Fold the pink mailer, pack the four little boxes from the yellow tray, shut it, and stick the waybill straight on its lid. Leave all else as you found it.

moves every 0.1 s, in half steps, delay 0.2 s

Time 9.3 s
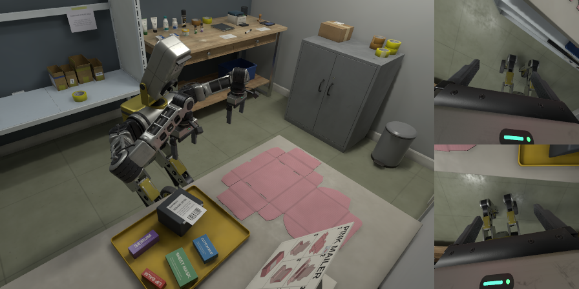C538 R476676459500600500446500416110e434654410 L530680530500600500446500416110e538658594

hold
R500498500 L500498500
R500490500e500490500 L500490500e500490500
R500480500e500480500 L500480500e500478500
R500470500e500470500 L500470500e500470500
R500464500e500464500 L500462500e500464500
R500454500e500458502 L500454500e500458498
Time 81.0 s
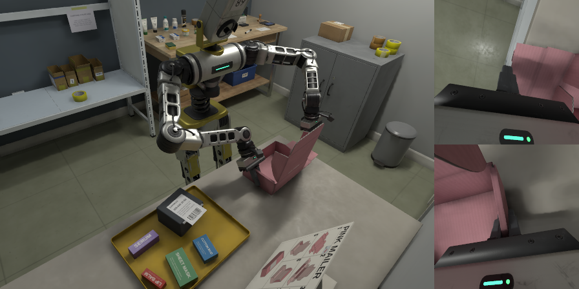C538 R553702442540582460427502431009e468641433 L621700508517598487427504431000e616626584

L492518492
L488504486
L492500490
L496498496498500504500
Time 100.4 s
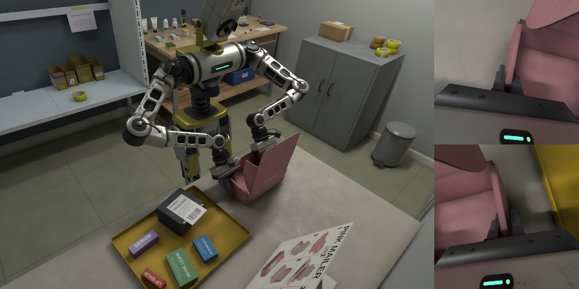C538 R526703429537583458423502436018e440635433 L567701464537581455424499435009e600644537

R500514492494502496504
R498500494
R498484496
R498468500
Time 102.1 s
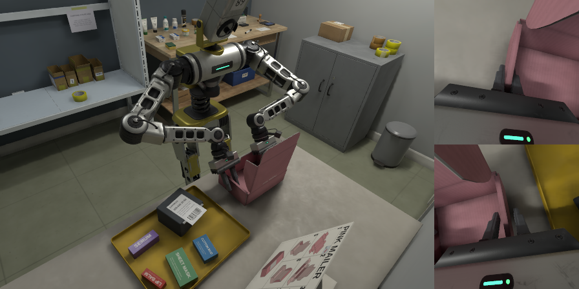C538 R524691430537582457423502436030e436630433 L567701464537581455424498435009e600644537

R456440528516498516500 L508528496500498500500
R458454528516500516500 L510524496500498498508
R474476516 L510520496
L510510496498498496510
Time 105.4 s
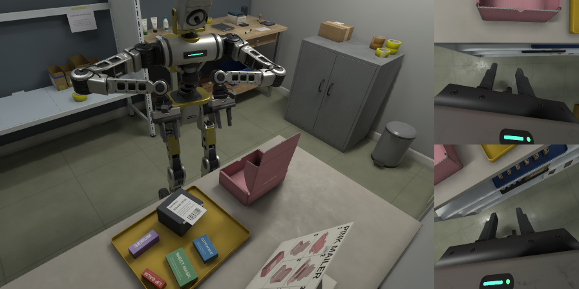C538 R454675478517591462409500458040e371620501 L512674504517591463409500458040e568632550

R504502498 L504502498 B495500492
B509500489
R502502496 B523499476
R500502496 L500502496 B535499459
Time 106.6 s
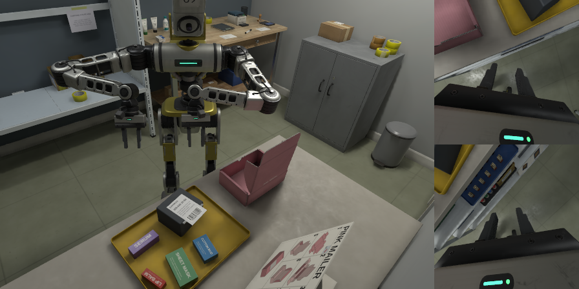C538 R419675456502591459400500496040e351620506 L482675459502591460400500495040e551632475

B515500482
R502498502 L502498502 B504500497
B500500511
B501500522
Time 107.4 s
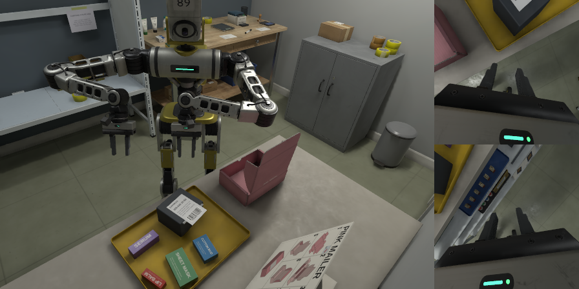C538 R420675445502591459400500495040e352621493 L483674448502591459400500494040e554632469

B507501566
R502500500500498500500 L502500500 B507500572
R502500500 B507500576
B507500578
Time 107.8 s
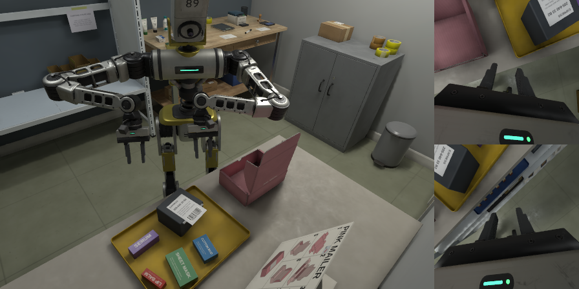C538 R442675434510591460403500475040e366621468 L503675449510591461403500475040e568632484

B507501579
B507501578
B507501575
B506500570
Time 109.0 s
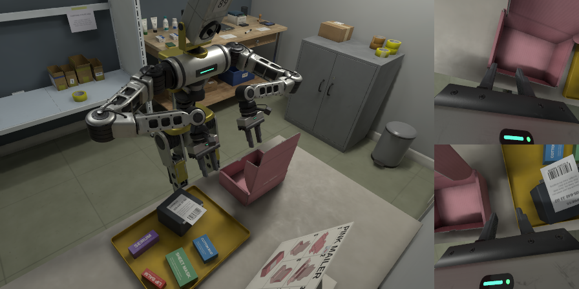C538 R504675428529591471429500430040e421621419 L549674472528591471429500430040e588632534

R498500500500500500500
hold
hold
R488502462500504500505 L528498536502504500504
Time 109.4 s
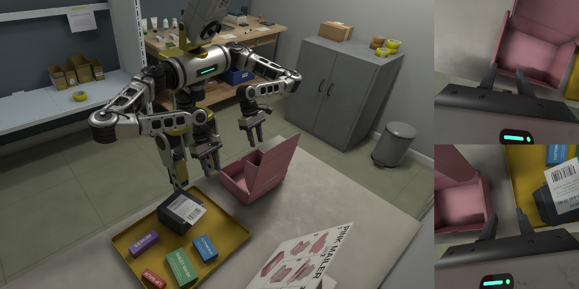C538 R505675428529591471429500430040e421621419 L549674472529591471429500429040e588632534

R476502424500508500511 L558496574502508502508
R468504404502508500500 L568494588502510504500
R464504398502508502506 L562496582502510502500
R462504394500510502500 L550498566504508502500
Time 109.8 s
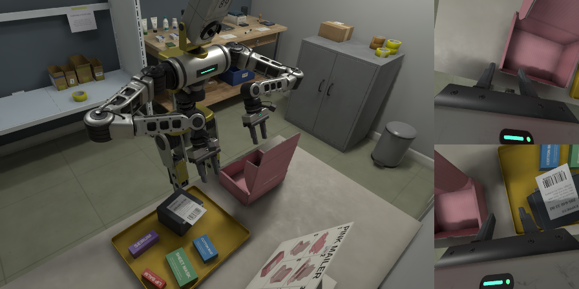C538 R501675417527591470427500432051e414620421 L557674482527592471427500432048e595630552

R464504396500512500507 L538498550
R466504396500510500500 L520498528502502500500
R466504394500510500506 L506500510500502500505
R466504394500510500500
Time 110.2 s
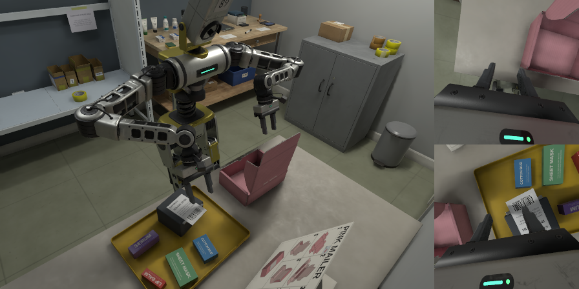C538 R493676391524592469421500438064e409619424 L567673496524593471423500436048e597628569

R466506398500510502506 L500500498500500500497
R468504398500510502500
R470504400500510500504e526496486 L502500500
R474504412500510500500e530496486
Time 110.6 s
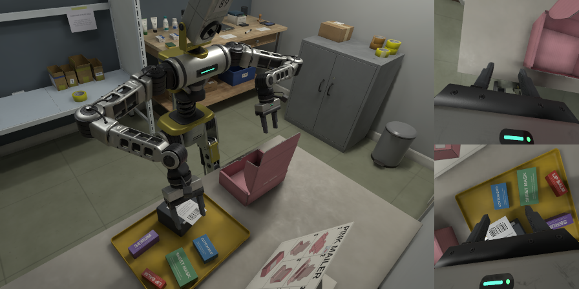C538 R486678368521592468417500444076e412620422 L567673496524593471423499436050e597628569

R478500428500508500500
R488502458
hold
hold
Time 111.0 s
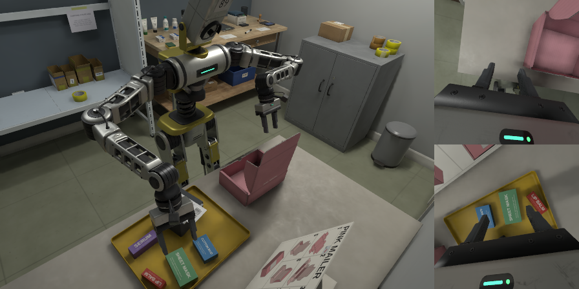C538 R481678354520593468414501449080e418620420 L567673496524593471423500436050e597628570

hold
hold
hold
hold
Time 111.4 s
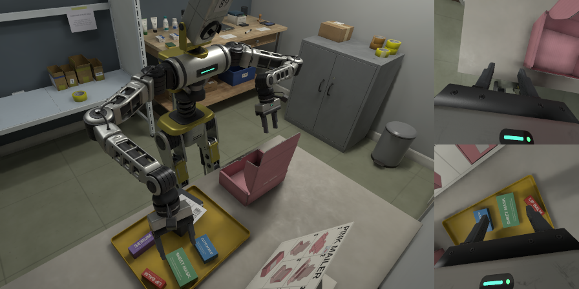C538 R481678353520592467414500449080e418620420 L567673496524593471423500436050e597628570

L500498500
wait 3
R502540498
R504580498500500502500
R504596500
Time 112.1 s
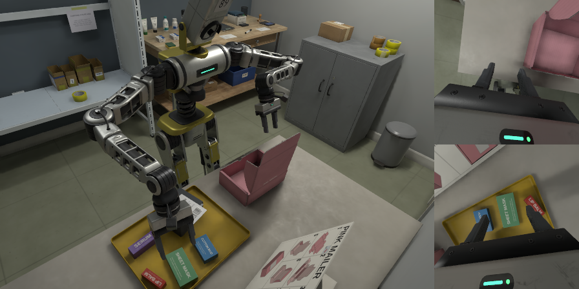C538 R481681353520592467414500449080e418621420 L567673496524593471423500436050e597628570

R504586500500498500500
R500568500
R498550500500500500471
R496526500
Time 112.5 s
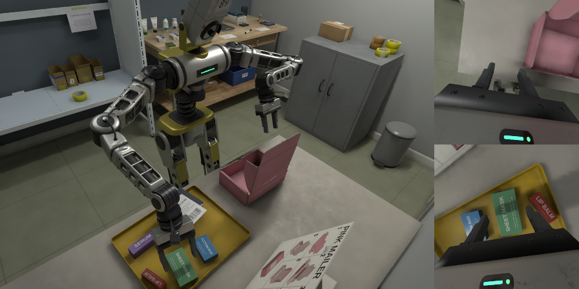C538 R482700353519593468415500448080e423627419 L567673496524593471423500436050e597628570

hold
hold
R500494500
R502458500
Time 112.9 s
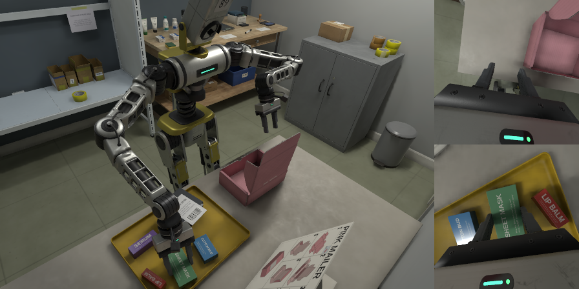C538 R482703353519593468414500448057e423628419 L567673496524593471423500436050e597628570

R504416500500500500490
R504388500
R502390506
R498432546500498500500
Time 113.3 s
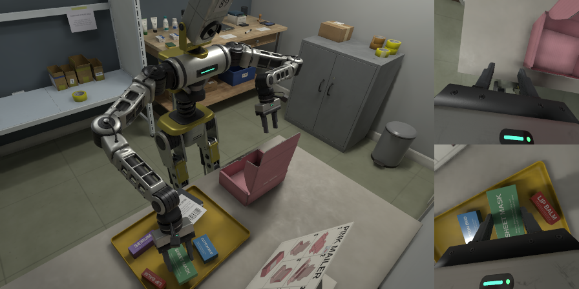C538 R482688353519593468414500448057e420623419 L567673496524593471423500436050e597628570

R496478590500496500500
R494500612500496500500 L498500500
R496504618502496500500
R504504618502496500500
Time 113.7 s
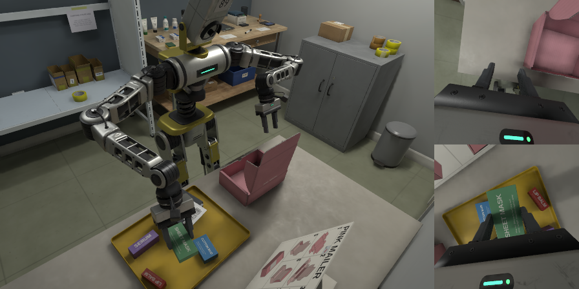C538 R482679366519593467415499447057e409619424 L567673496524593471423500436050e597628570

R514502616502496500500
R524502614502496500500
R532506612502494500500
R542506612500494500500
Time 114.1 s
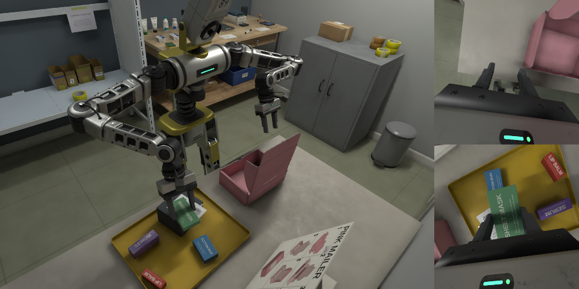C538 R484679394521593468417499444057e403618428 L567673496524593471423500436050e597628569

R550506610500496500500e542504472
R560504604502496500500e564510464
R568502596502494500500e584516460
R576504590502494500500e604522460
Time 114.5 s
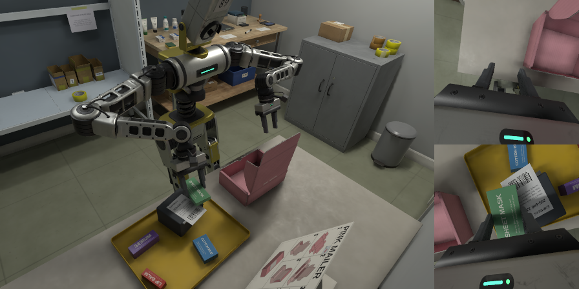C538 R494680417522593469419499441057e412620423 L567673496524593471423500436050e597628569

R586502582500496500500e624522465
R590502576500496500500e630520475
R594502568500496498500
R598502562500494498500
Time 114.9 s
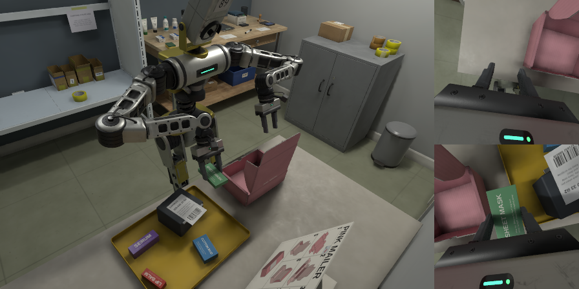C538 R509680434522593470421499439057e438625415 L567673496524593471423500436050e597628569

R604502556
R608506552500496500500
R606508548
R596506540
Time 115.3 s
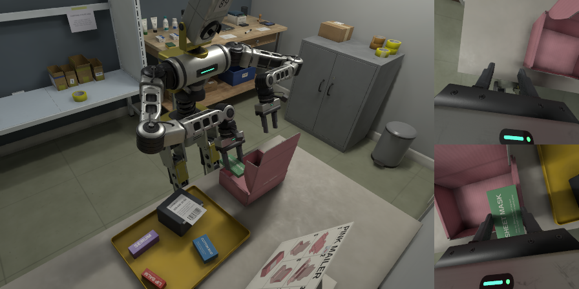C538 R534681448523593471423499436057e466628419 L567673496524593471423500436050e597628569

R578504528
R544502514
R514500502
hold
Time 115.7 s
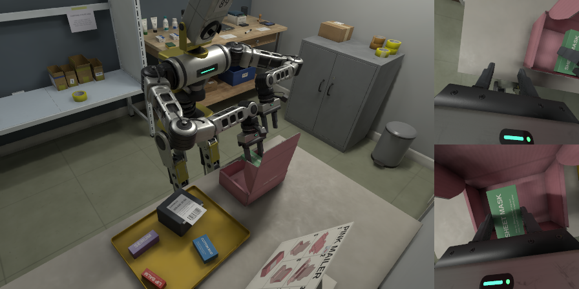C538 R550683455523593471423499436057e482629426 L567673496524593471423500436050e597628569

hold
hold
hold
R506534496
R512566492
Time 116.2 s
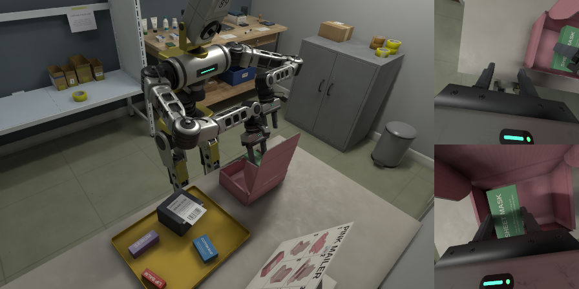C538 R550683455524593471423500436057e481629425 L567673496524593471423500436050e597628569

R514578490
R512570490
R506558494
R502542498500500498514
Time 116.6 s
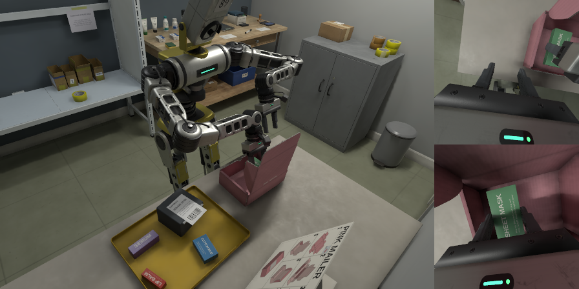C538 R553696453524593471423499436057e482636428 L567673496524593471423500436050e597628569

R500522500502500500512
hold
R500500500500500500500
R498494500
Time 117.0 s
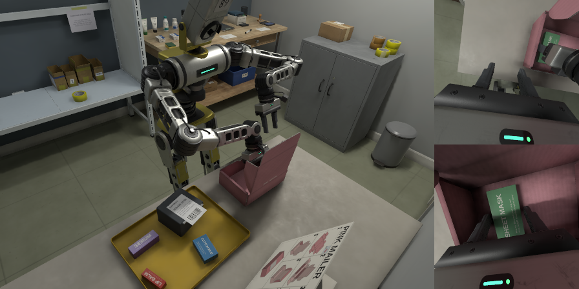C538 R554703453524593472423500436069e482639429 L567673496524593471423500436050e597628569

R494462506
R488424512
R478404524
R464406532
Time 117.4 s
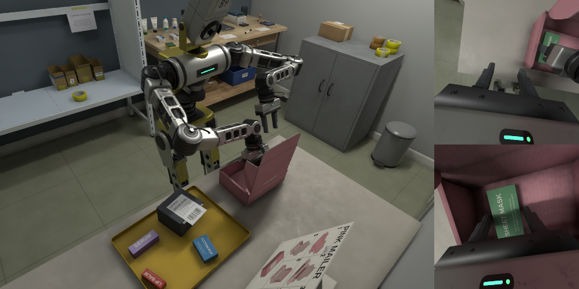C538 R552695454524593471423500436069e481635427 L567673496524593471423500436050e597628569

R444440508
R422480472500504500500
R402500450
R392504442500504502500
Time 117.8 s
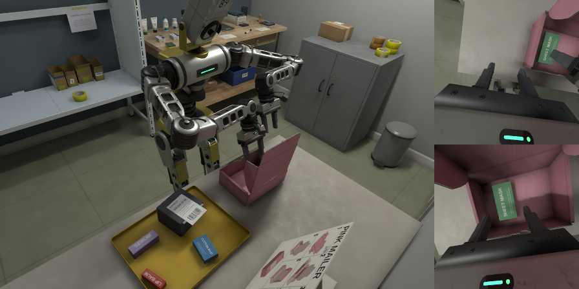C538 R543682456524593471423500436069e474628422 L567673496524593471423499436050e597628570

R398502434500504502500
R406502424500506502504
R412504416
R418504412500504500500
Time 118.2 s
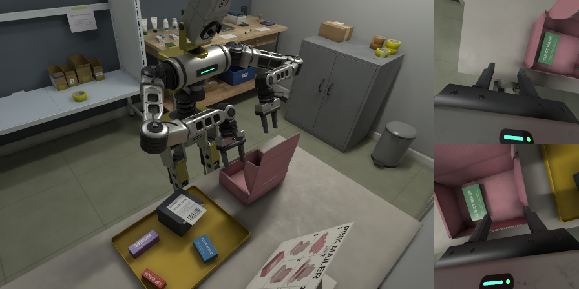C538 R521682442523593470421500439069e447626415 L567673496524593471423499436050e597628570

R428504404500506500500
R438504396500506502500
R452502390500506502500
R464500386500504500503
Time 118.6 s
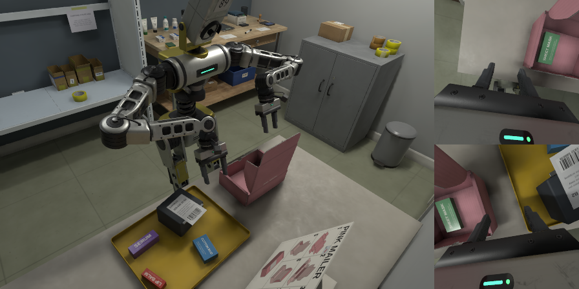C538 R504683422522593470419500442073e422622419 L567673496524593471423499436050e597628570

R478502380500504500500
R489504376498506500497
R501502378
R508500384500504500500
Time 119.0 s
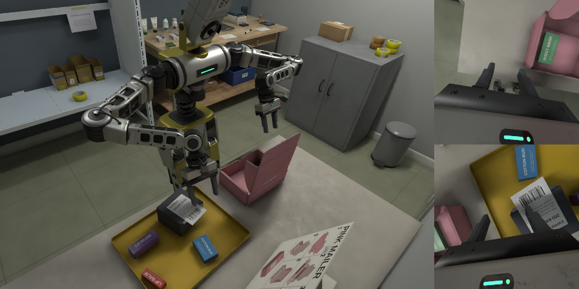C538 R498683397521593469417500445075e416621421 L567673496524593471423500436050e597628570

R510500396500504500500
R510502414
R506500450498502500500
hold
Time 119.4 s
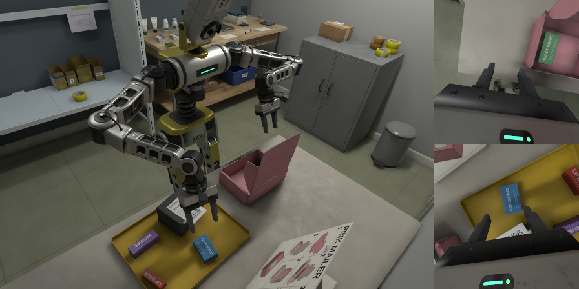C538 R499684373520593469415500447071e424622418 L567673496524593471423500436050e597628569

hold
R502500502
R502506500
R502534502
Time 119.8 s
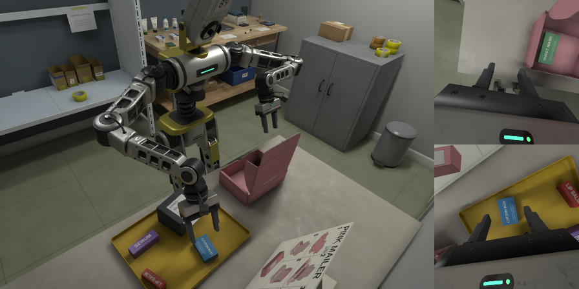C538 R499684369520593468415500448071e425622418 L567673496524593471423500436050e597628569

R502562502
R502572502
R502568504
R500554504498498500500e508512500
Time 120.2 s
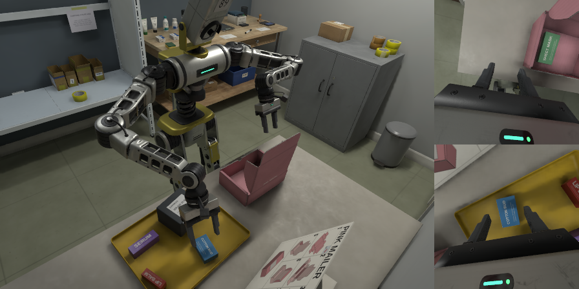C538 R500692369519593468415500448071e427626418 L567673496524593471423500436050e597628569

R498538502498498500472
R500518502
hold
R500504500500500500491
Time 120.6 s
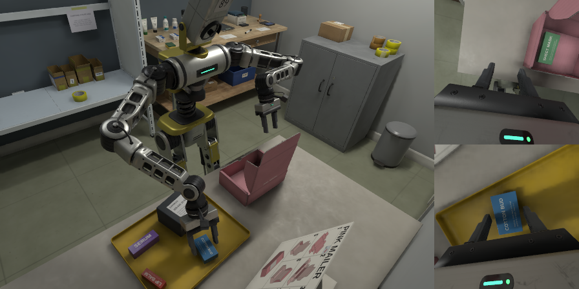C538 R500703369520592467415500447049e428628418 L567673496524593471423500436050e597628569

R500496500
R500462500
R502418500
R502390502
R504390510
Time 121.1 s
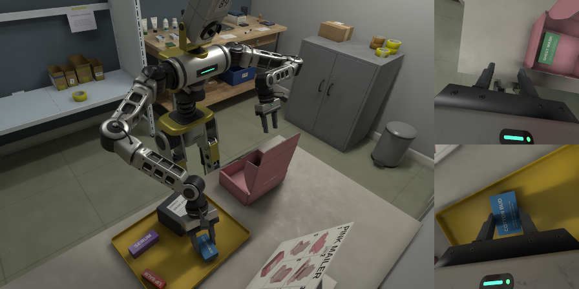C538 R500694369520592467415499447048e426625418 L567673496524593471423500436050e597628569

R516432548502498500500
R528480590502496500500
R534506610500494500500
R536510614500492500500
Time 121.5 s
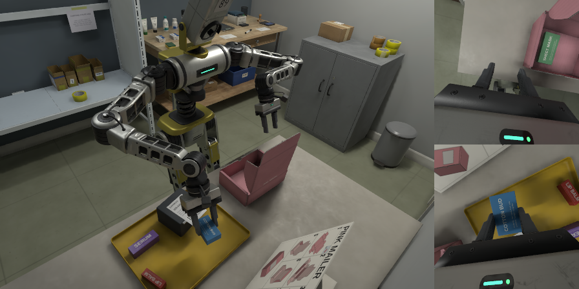C538 R502679377521592468416500446048e423621418 L567673496524593471423500436050e597628569

R536506616502492500500e520498494
R536502616502494502500
R534502616500494500500
R534506618500494500500
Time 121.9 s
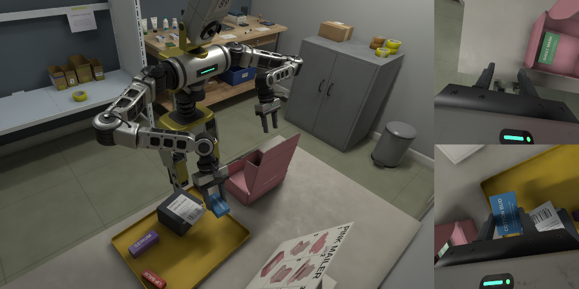C538 R510680402522593469419500442048e427621417 L567673496524593471423500436050e597628569

R536506618502492500500
R540504616502492500500
R554504602500494500500
R570506586
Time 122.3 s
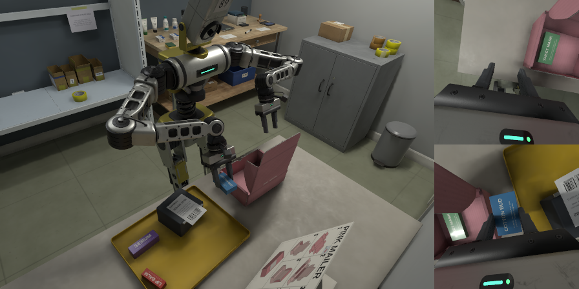C538 R518681430524593470422500437048e441625415 L567673496524593471423500436050e597628569

R580506562
R576504542
R548502520
hold
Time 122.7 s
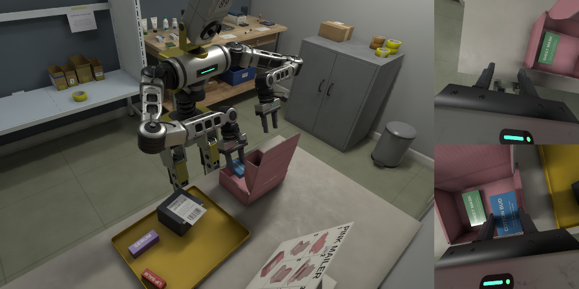C538 R532682444523593470423499436048e464628418 L567673496524593471423500436050e597628569

hold
R498500500
R502506498500498500500
R506532486
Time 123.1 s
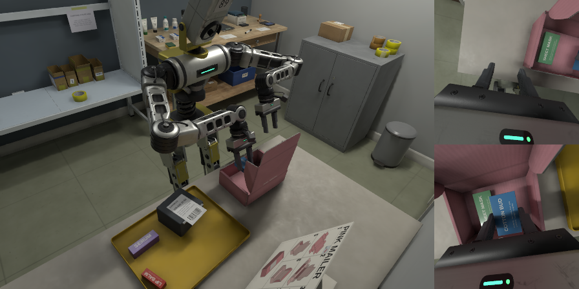C538 R536683446524593471423500436048e465628418 L567673496524593471423500436050e597628569

R508560476
R508574476
R508574480
R506560490
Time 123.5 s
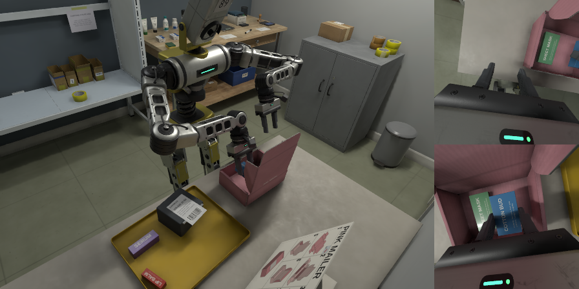C538 R538693442524593471423499436048e465633419 L567673496524593471423500436050e597628569

R502542496502498500515
R500520500502500500513
R498506500500500500500
hold
